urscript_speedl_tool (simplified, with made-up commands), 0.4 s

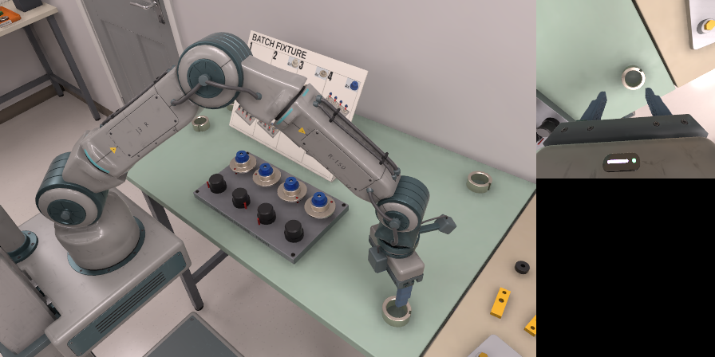R 142 758 487, -2 100 1, 29 1 -96, 70. Base. Camera 850, -8 68 73, 99 12 0

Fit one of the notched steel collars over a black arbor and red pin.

speedl(in_tool([0.013, 0.031, 0.070, 0.00, 0.01, 0.02]), a=5)
rq_move(86)
set_base([0.000, 0.000, 0.000])
